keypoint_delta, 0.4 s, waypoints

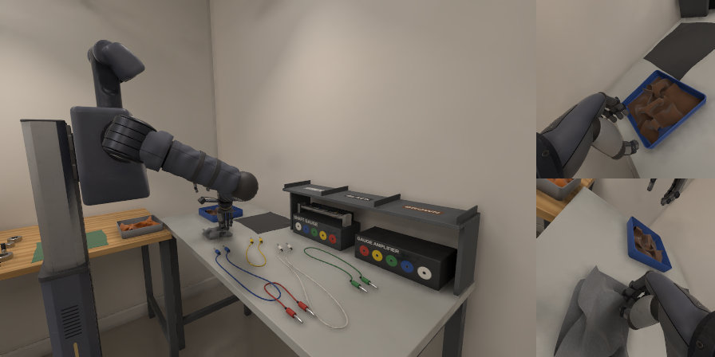R -229 416 1152, 0 100 0, -26 0 96, 1, tips 15 42 120, 21 57 124, 4 58 124, -13 56 122, -28 58 109. L -391 279 1445, 0 100 0, -89 0 -45, 50, tips 15 -14 125, 21 -79 125, 4 -79 125, -12 -80 122, -28 -82 109. Base. Camera 432, 0 15 99, 100 2 0

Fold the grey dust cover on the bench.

R501503499499500503501501494t503517493i499485495m501494499r500497500l500498500 L500500500t500500500r500500500l500500500 B500500500
